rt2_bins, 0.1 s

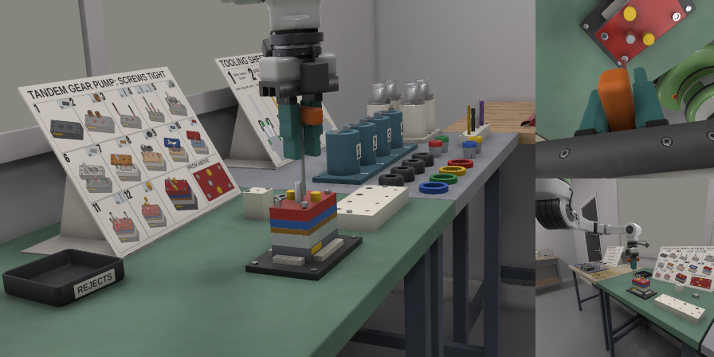R 652 -186 1009, 0 0 -100, -79 -61 0, 21. Base. Camera 612 724 1169, 10 -97 -21, -99 -8 -6

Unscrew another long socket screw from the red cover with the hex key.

0 128 128 125 128 128 128 255 128 128 128
